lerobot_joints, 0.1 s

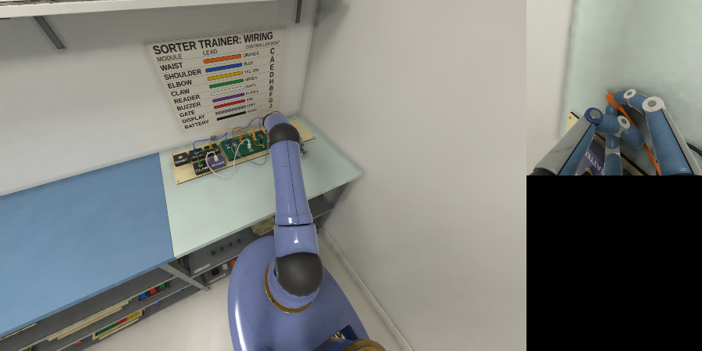R joints 22 61 1 60 -49 72 -64, 549 -381 13, -31 -64 -70, 31 63 -71, 18, tips 0 28 99, 12 1 144, -11 2 144. Torso joints 454. Base. Camera 9 117 654, 57 -28 -77, -44 -90 0
{"j1.pos": 21.6, "j2.pos": 61.1, "j3.pos": 0.8, "j4.pos": 59.8, "j5.pos": -49.0, "j6.pos": 72.2, "j7.pos": -63.9, "grip.pos": 13, "thumb_x.pos": 0.0, "thumb_y.pos": 27.7, "thumb_z.pos": 99.2, "index_x.pos": 11.8, "index_y.pos": 0.8, "index_z.pos": 144.3, "middle_x.pos": -11.1, "middle_y.pos": 1.8, "middle_z.pos": 143.7, "t1.pos": 454.2, "forward.pos": 0.0, "left.pos": 0.0, "turn_left.pos": 0.0}

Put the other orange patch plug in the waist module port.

{"j1.pos": 21.7, "j2.pos": 59.6, "j3.pos": 0.9, "j4.pos": 60.4, "j5.pos": -48.8, "j6.pos": 72.8, "j7.pos": -64.5, "grip.pos": 2, "thumb_x.pos": 0.0, "thumb_y.pos": 27.6, "thumb_z.pos": 99.3, "index_x.pos": -2.3, "index_y.pos": -0.4, "index_z.pos": 137.5, "middle_x.pos": 2.4, "middle_y.pos": -1.0, "middle_z.pos": 136.7, "t1.pos": 454.4, "forward.pos": 0.0, "left.pos": -0.1, "turn_left.pos": 0.0}
